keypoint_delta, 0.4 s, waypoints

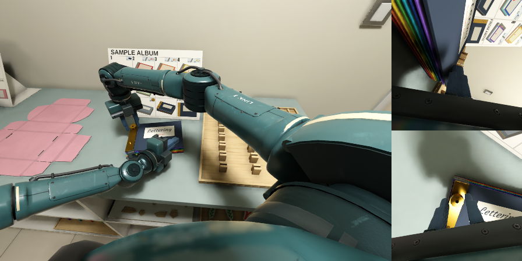R -255 423 469, 0 100 0, 81 0 58, 32. L -77 436 397, 49 27 83, 9 -96 26, 0. Base. Head -36 44. Camera 487, 0 69 72, 100 0 0

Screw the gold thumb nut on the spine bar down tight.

R500501501514500510485500489 L500501500499502499499502499 B500500500
